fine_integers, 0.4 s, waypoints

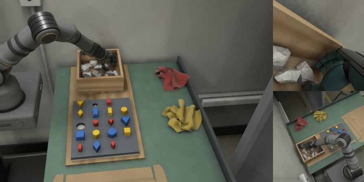R 494 271 47, 7 8 -99, 67 73 11, 42, tips 13 12 104, 18 67 105, 3 66 105. Base. Camera 421 -851 897, 15 72 -67, 99 -16 5
49415,27071,4667,11222,28926,1554,4180,1295,1211,10424,1767,6676,10516,282,6627,10493,0,0,0

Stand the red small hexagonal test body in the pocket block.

48628,26299,7639,11789,28812,1288,4194,1312,1221,10427,1761,6685,10511,382,6623,10493,1,1,0
